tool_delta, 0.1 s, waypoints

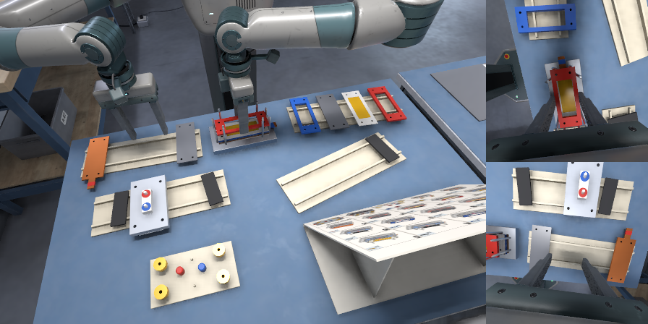R -286 517 468, 0 100 0, -98 0 -18, 76. L -33 534 512, 0 100 -2, 22 -2 -98, 57. Base. Camera 603, -4 82 57, 100 5 0

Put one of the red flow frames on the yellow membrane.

R500500500500500501500 L502499517501500500491 B500500500
